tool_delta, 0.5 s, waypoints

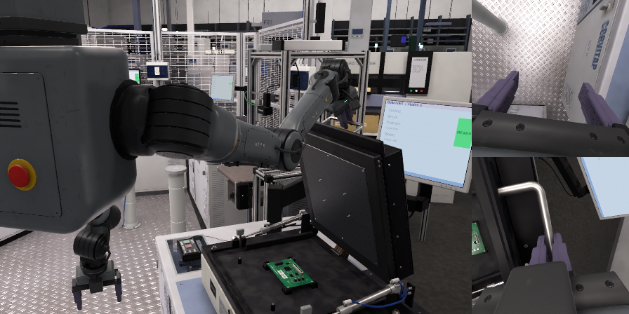R 361 222 1220, 37 80 47, 80 -53 29, 12. L -387 672 921, -8 97 25, 95 0 32, 94. Base. Camera 924, 0 27 96, 100 0 0

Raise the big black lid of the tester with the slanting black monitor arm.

R496508506499500499522 L500500500500500500500 B500500500
